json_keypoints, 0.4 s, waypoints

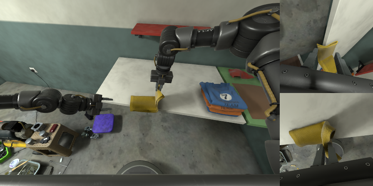R 544 -113 954, 0 2 -100, -9 -100 -2, 11. L 482 184 883, 45 -61 -65, 75 -14 65, 48. Base. Head 0 49. Camera 129 -1 1390, 66 0 -75, 0 -100 0
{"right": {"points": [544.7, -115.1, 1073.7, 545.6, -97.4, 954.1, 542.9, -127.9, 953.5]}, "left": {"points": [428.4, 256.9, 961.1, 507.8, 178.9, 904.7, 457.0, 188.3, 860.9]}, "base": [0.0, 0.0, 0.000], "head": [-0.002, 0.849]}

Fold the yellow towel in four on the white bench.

{"right": {"points": [548.3, -65.1, 1064.6, 548.8, -54.7, 944.3, 546.9, -79.9, 944.8]}, "left": {"points": [428.4, 257.2, 960.9, 507.8, 179.3, 904.6, 457.0, 188.6, 860.8]}, "base": [-0.2, 0.0, 0.000]}
